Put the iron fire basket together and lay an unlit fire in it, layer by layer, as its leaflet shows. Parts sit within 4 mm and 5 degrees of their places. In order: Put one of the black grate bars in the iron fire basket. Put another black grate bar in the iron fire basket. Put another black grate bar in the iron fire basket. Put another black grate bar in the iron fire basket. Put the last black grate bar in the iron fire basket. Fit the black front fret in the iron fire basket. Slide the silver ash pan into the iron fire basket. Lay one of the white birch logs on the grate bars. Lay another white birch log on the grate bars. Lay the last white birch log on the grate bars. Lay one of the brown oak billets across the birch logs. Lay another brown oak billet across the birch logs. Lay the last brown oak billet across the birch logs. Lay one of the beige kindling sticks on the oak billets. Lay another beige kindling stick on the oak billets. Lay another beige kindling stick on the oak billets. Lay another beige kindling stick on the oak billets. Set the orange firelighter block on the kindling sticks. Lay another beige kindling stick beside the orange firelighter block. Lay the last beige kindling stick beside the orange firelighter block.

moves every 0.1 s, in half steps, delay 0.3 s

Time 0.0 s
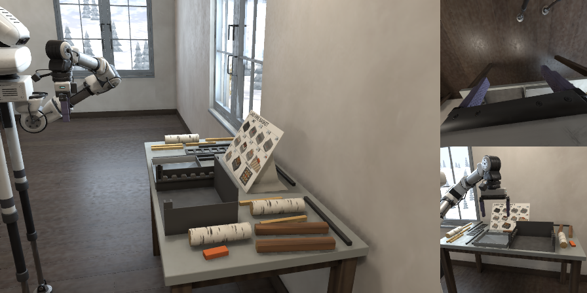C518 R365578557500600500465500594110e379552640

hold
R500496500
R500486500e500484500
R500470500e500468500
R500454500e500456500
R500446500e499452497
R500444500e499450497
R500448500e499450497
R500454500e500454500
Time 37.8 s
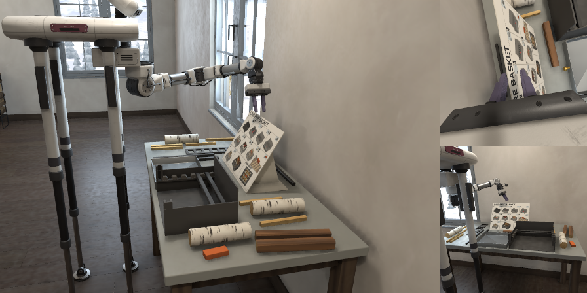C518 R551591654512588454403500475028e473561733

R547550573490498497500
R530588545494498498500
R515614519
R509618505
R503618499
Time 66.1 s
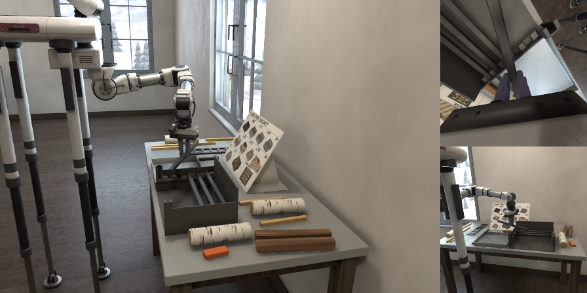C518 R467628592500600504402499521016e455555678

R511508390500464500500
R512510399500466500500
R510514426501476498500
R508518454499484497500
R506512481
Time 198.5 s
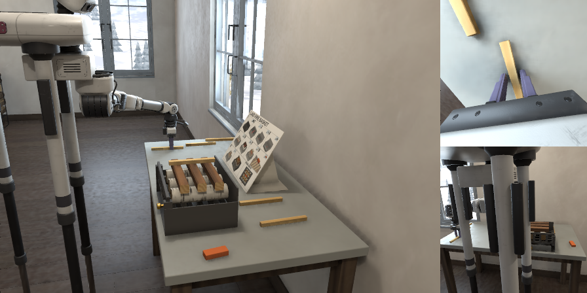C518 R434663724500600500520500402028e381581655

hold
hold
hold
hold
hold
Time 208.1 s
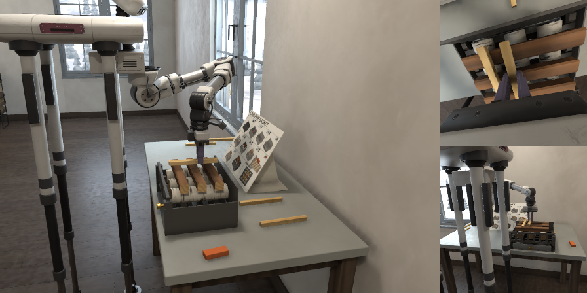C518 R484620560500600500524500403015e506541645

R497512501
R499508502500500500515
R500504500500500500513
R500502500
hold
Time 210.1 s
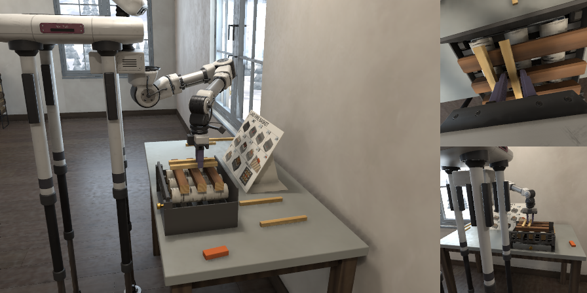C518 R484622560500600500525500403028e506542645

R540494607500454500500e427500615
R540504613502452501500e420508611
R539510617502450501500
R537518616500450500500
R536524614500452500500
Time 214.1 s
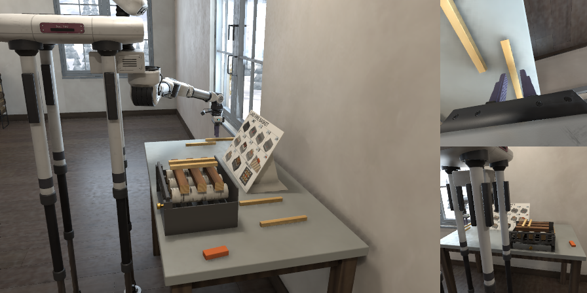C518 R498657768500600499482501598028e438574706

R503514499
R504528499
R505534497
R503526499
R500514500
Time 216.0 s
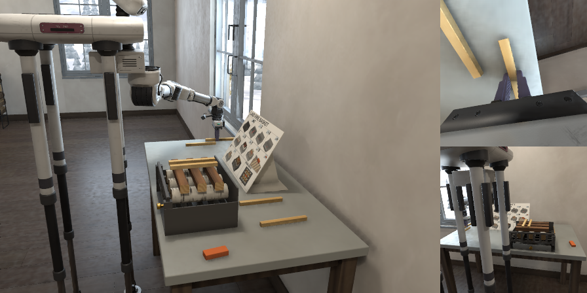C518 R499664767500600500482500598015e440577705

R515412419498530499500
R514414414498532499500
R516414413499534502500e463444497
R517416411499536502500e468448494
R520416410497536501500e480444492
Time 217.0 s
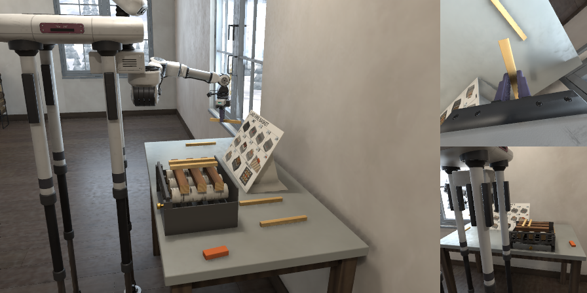C518 R506622731500600501530499595015e422548706

R509432404500540500500
R507452397498542499500
R505476390497544501500
R501494387497546501500
R499506382500548500500e510522507
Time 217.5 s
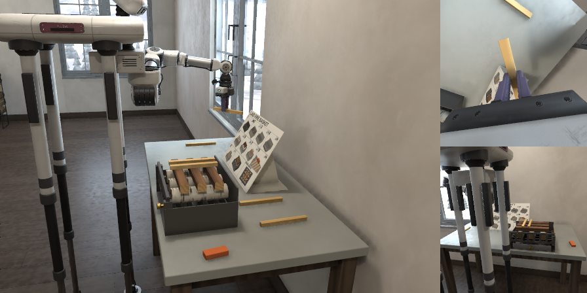C518 R509603709500600501559499581015e419536702

R499508380500550500500e519540514
R500510379498550499500e528532511
R501510381497548501500e543512503
R499510380499548502500e548504500
R495508379500548500500
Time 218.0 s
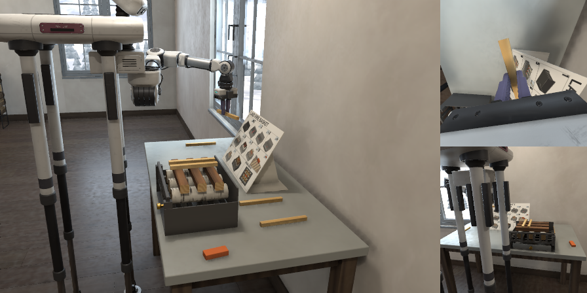C518 R509602680500600501586500550015e421537703

R490508376498548499500
R487510372498548499500
R486510374498548499500
R487510379500548500500
R485508385499548502500e589504477
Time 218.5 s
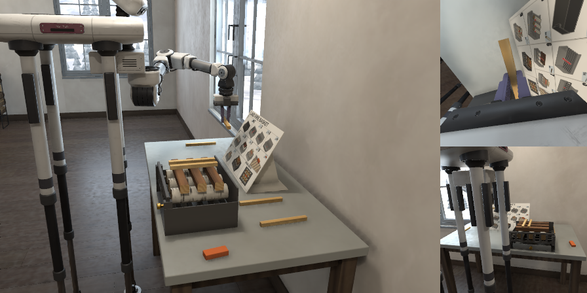C518 R508605649500600500599500511015e434538702

R483508386499548502500e593506470
R479506385498548499500e594504460
R478506382498548499500e599498449
R474504381498548499500e604500436
R470506380500548500500
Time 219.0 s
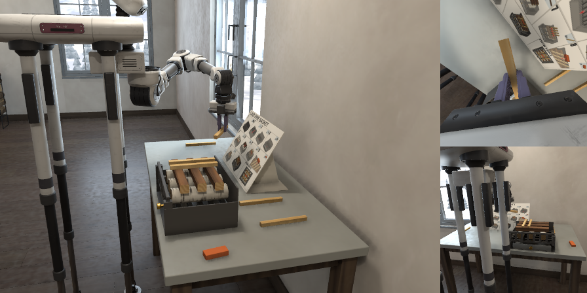C518 R505607620499600501595501469015e456538697

R470508380500548500500
R472508380500548500500
R471508382497546501500
R466508387497546501500
R466508387498546499500
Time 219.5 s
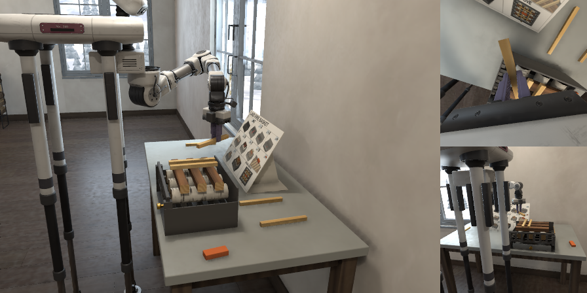C518 R498609590500600501574501433015e482537680

R468510387500546500500e566514380
R469518392500544500500e557522382
R471526403498540499500
R478536435498528499500
R488538465498514499500
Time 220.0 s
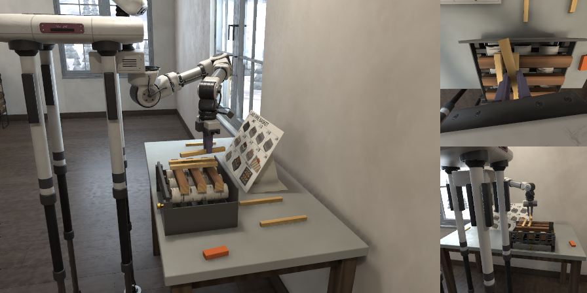C518 R490611561500600501541501409015e502538652

R495528490
R501510498500502500500
hold
hold
R500500500
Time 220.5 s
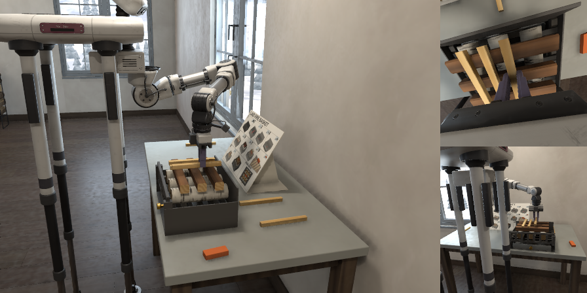C518 R487619549500600500525500403015e509543635

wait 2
R497508501
R497518503
R495522503
R496518501
R496514499
R500510500500498500515
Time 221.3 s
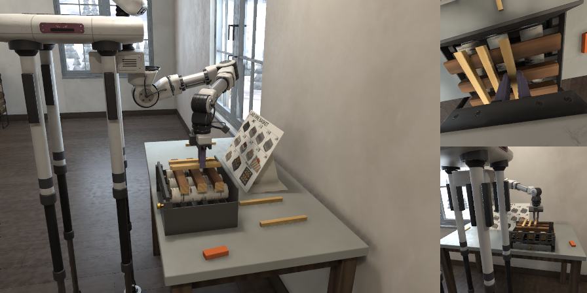C518 R486620549500600501525500403015e510544634

R500506500500498500513
hold
hold
hold
hold
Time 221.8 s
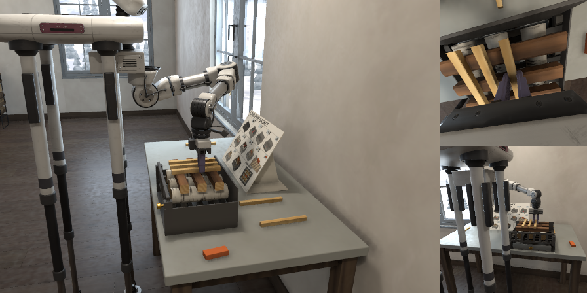C518 R486624549500600500526500403015e510545634

hold
hold
R503472505
R505448516
R513442546
R518458577
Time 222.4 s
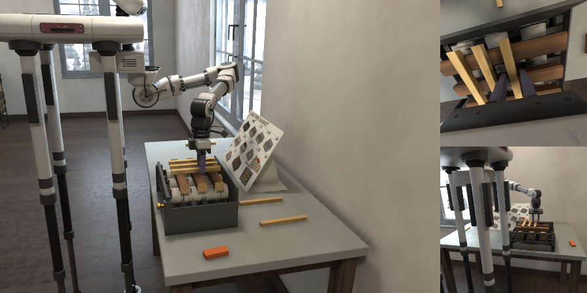C518 R486624549500600500525500403028e510545634

R528478601
R531492610
R532500613e438516625
R530502612
R527508615
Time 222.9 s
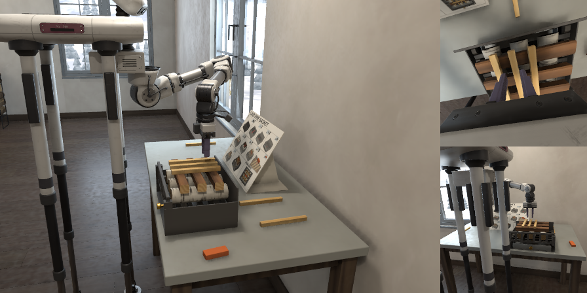C518 R490613566500600500525500403028e503540651

R527514617
R520524619
R515530620
R511530621500502500500
R510528622
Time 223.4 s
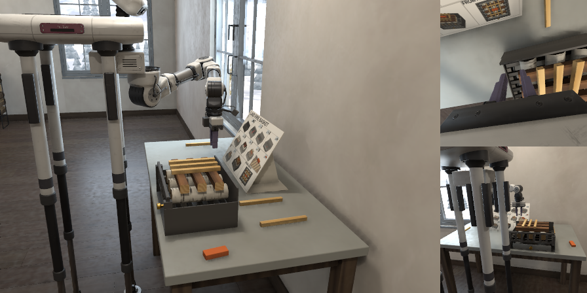C518 R497615595500600500525500403028e484544680

R508528622
R509528620
R506526617
R500524615e395518528
R498522615
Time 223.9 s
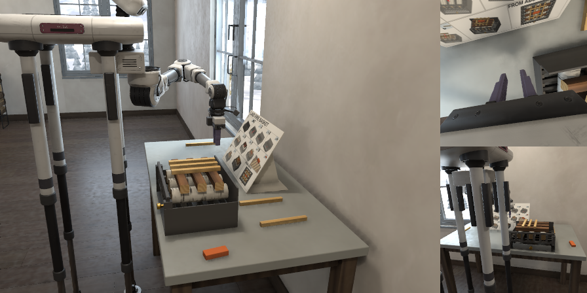C518 R499622625500600499525499403028e455549700

R501524613
R501528613
R494530613
R487530615
R483530616
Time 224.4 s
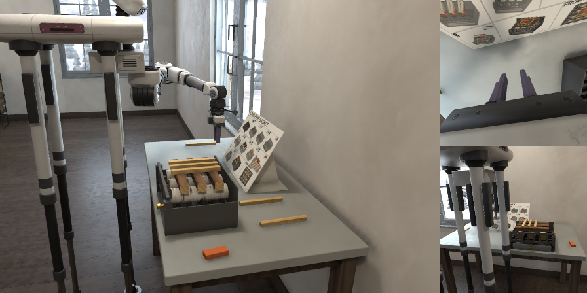C518 R499629654500600499525499403028e429553706

R483528616
R483524616
R484524614e458516495
R482526614e466520496
R477530614e472520496
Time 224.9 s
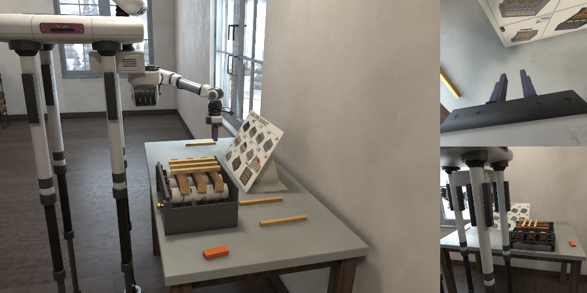C518 R496636683500600500525500403028e412556706

R475530616e474522496
R473530613e484520497
R471528613e486520498
R471530613
R471530615
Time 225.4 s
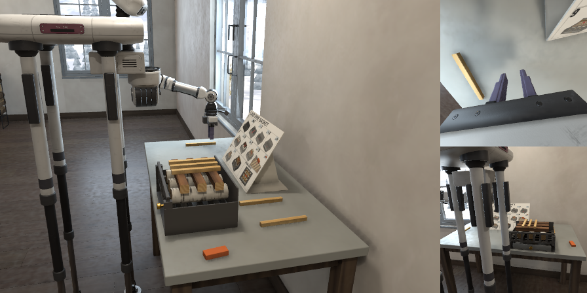C518 R490643712500600499525499403028e403561705

R473536607
R477538593
R484542564
R489540534
R496526511
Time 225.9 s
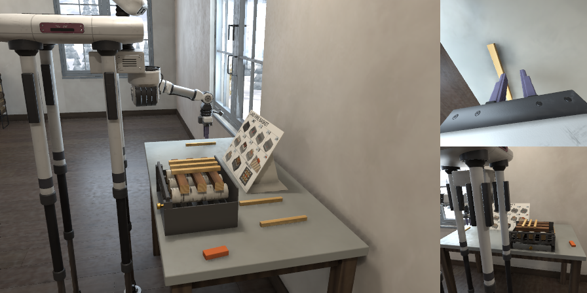C518 R483651739500600499525499403028e403567705

R499510502
hold
R500500500
hold
hold
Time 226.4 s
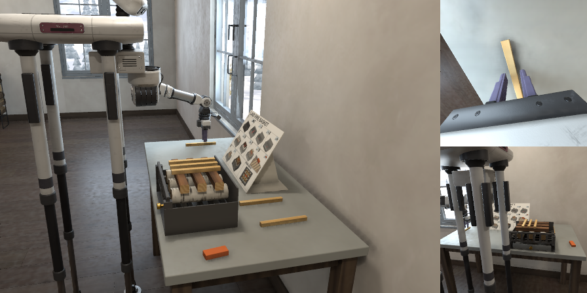C518 R480658746500600500525500403028e405572705

hold
R500514500
R498528499
R496532499
R496524499
R499514497
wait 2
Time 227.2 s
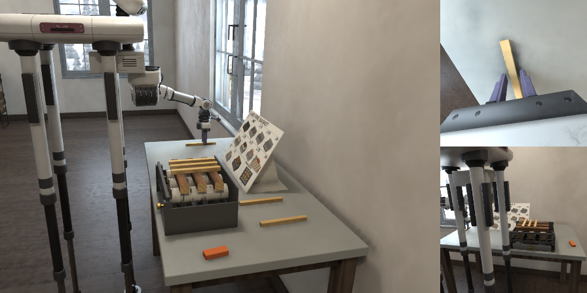C518 R480662746500600500525500403028e405574705

R500500500500500500479
hold
hold
hold
hold
hold
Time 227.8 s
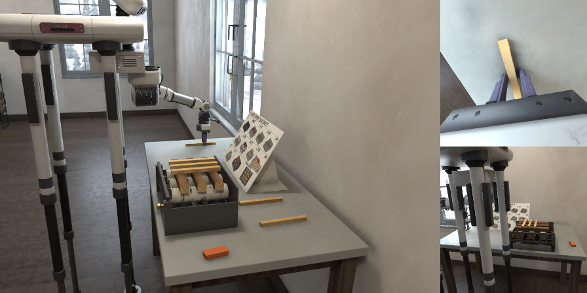C518 R480664746500600500525500403021e405575705

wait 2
R504476489
R508452473
R516438442
R522444415
R529450400
R531454399e498472499
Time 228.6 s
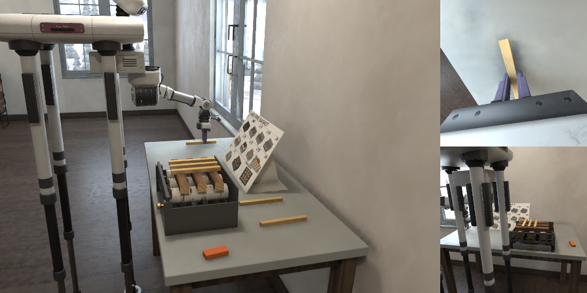C518 R481659744500600500525500403015e404572705

R531456399e502480501
R534456397e514476502
R534454395e524472503
R533458393e526476504
R529452392e526478504
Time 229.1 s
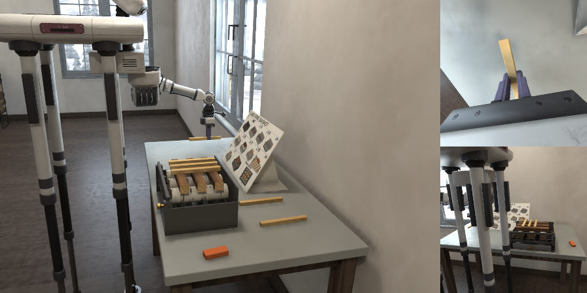C518 R488647720500600500525500403015e402564705

R524456390e530476503
R518462386e537480503
R515470385
R515474383
R513478385
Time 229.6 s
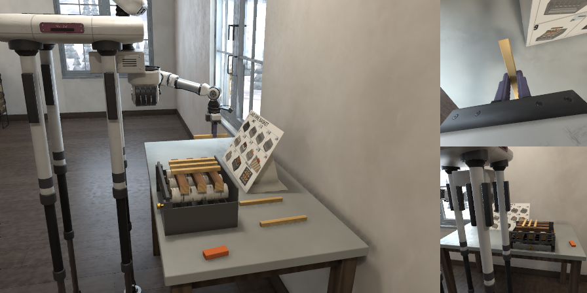C518 R496635694500600500525500403015e408557706

R513476385
R509476383
R507476381
R506478380
R507478381
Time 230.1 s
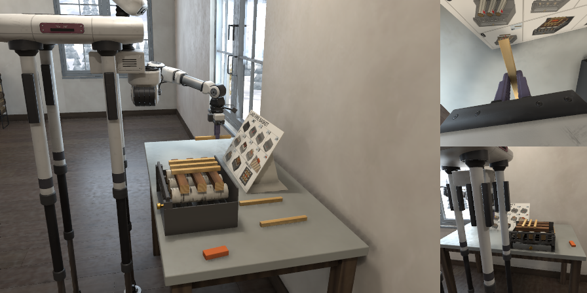C518 R499628665500600500525500403015e421553706

R508478385
R503478388
R497478388e601492464
R492480389e601492458
R491480388e605488445
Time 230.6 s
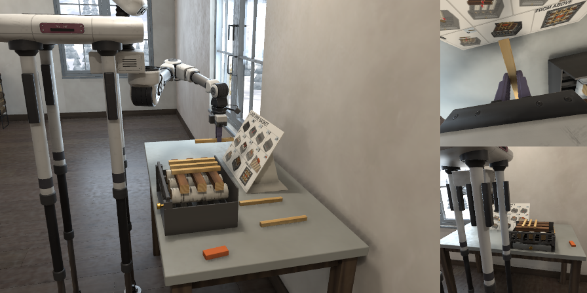C518 R501623635500600500525500403015e445549703

R491478386e607482432
R492476383e606480422
R494478383e602484412
R492482384e596488406
R484488384
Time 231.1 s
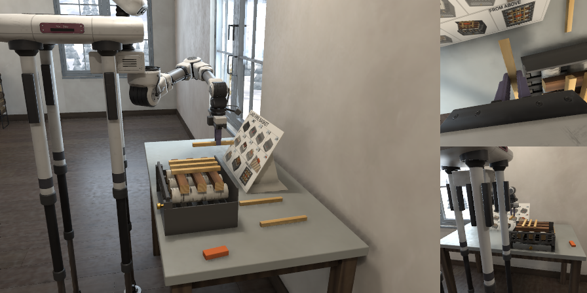C518 R500617607500600500525500403015e471545691

R476492382
R473496385
R472498389
R472502389
R472506387
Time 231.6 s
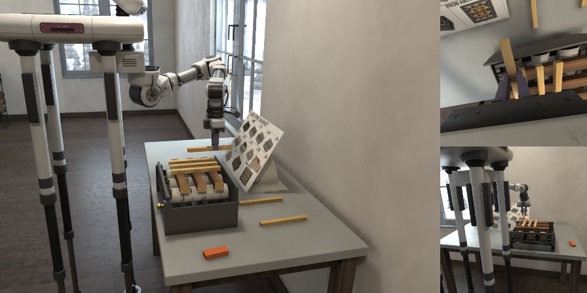C518 R497613577500600500525500403015e495541666

R474512387
R477518397
R483526428
R490530464
R497522489
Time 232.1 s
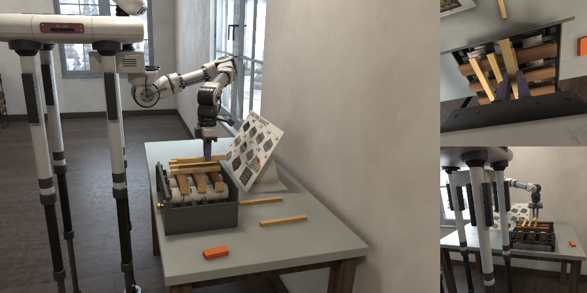C518 R490614549500600500525500403015e508540636

hold
hold
hold
hold
R500508500
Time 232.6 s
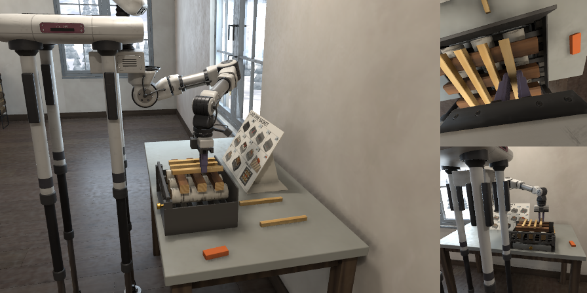C518 R488619539500600500525500403015e511543624

R502514501
R502518501
R502514501
R500512500
R500508500500500500514
R500506500500500500513
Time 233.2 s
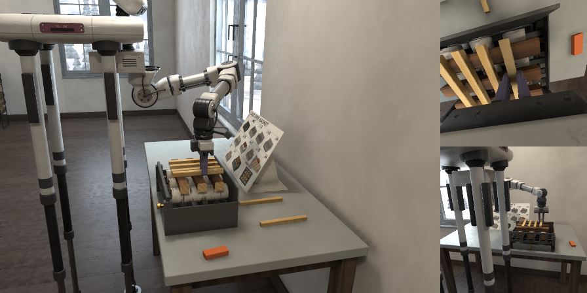C518 R488622539500600500525500403015e511544624

hold
hold
hold
hold
hold
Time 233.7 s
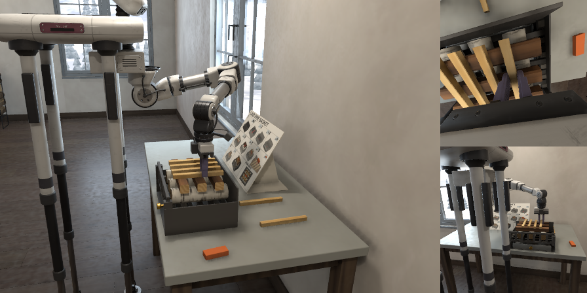C518 R489624539500600500525500403025e511545624

hold
R501476496
R502454488500498500500e497486497
R509450457500496500500
R515470425500494500500
R520494402500494500500
R521514398500494500514
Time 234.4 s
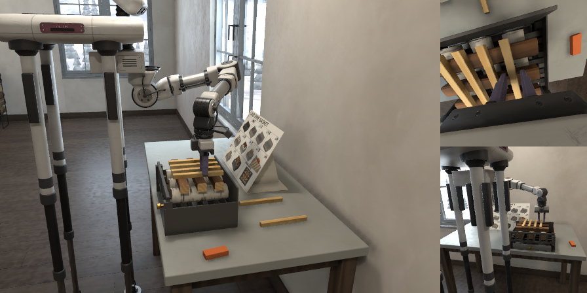C518 R489619538500600500525500403028e511543624

R519536403500494500500
R519552412500494500500
R517564417500494500500
R517566417498494499500
R517570417498494499500
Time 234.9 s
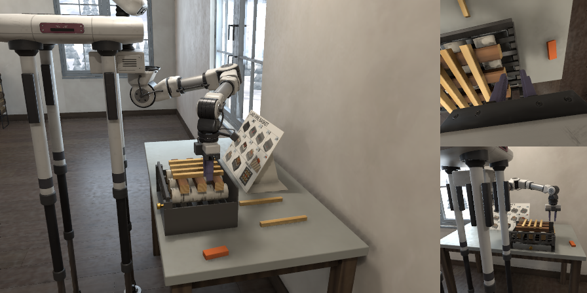C518 R493618516500600500530500405028e511546603

R517572417499494497500
R515574419
R512574422498496499500
R509576431498496499500
R505576443498496499500
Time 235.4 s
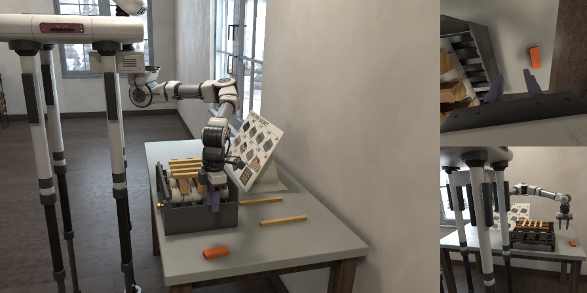C518 R498635495499600501535501406042e507558583

R503566463
R503550482499498497500
R504526495
R503510499
hold
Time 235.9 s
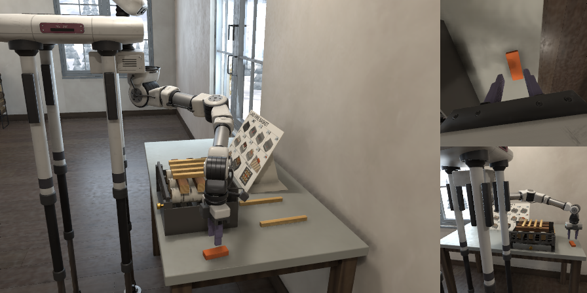C518 R500653480499600501538501407042e498570567

hold
hold
R502516501
R502530501
R501538503
R502530501
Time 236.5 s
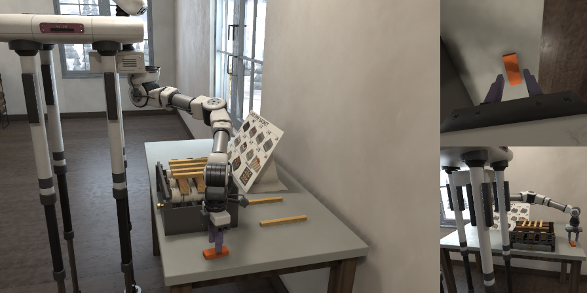C518 R500656479500600500538500408042e498572566

R502518501
R500506500
hold
R499500502500502500481
hold
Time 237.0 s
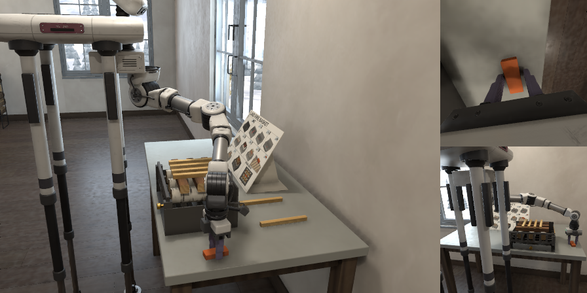C518 R501663479500600500538500408042e497576565

R500500500
hold
hold
hold
hold
hold
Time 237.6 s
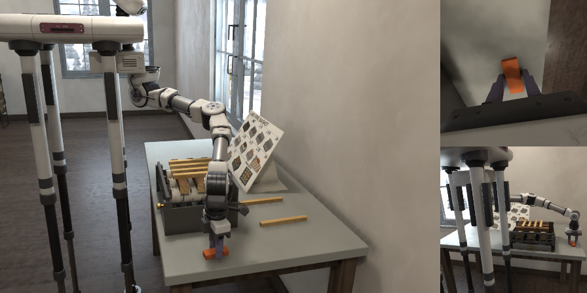C518 R501663479500600500537500407031e497576565

R498472506500504500492
R495442515500510500500
R493418536500524500500
R489416557501536503500
R484414571501546503500
R481412576502550501500
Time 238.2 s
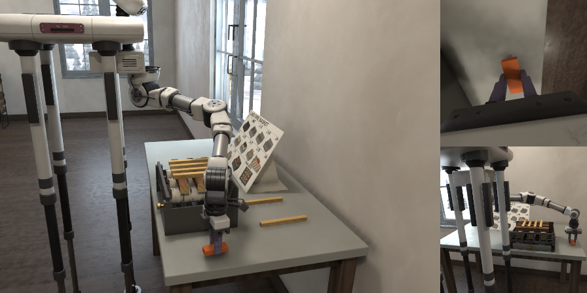C518 R500658480500600500535500406029e499573567

R478410577502550501500
R478410579502550501500
R479408581501552503500
R480410584502554501500
R479420588502556501500
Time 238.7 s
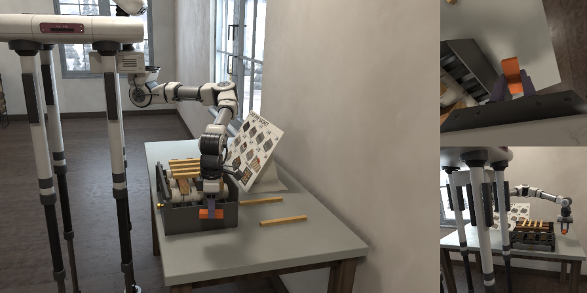C518 R496636497501600500498500400029e508558584

R477434589502560501500
R474456597501564503500e508484590
R473474601501566503500e507498594
R473486602501568503500
R473490601502568501500
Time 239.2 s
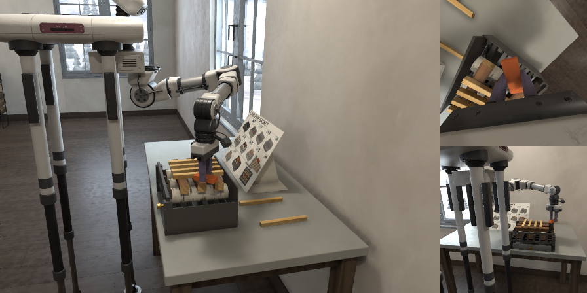C518 R490616518501600500452500412029e511545605

R470498597502566501500
R470506589500560500500
R479516567499546502500
R487520542501530503500
R494516521502514501500
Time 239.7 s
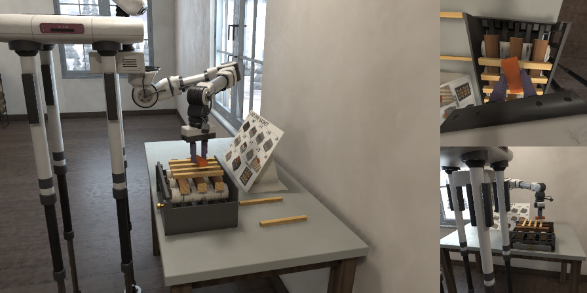C518 R483611543501600500412501452029e511545628

hold
hold
hold
hold
R502510501
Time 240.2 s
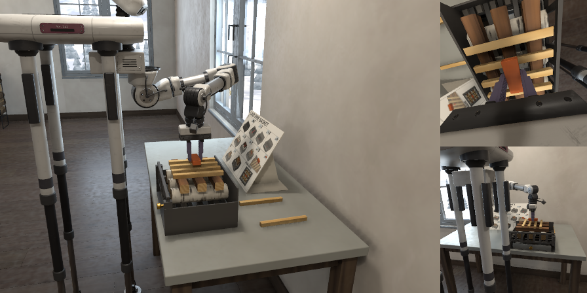C518 R480615553501600500403501475029e509547638

R501518503500502500500
R501522503
R501518503
R501512503
R501508503500500500514
R499506502500500500513
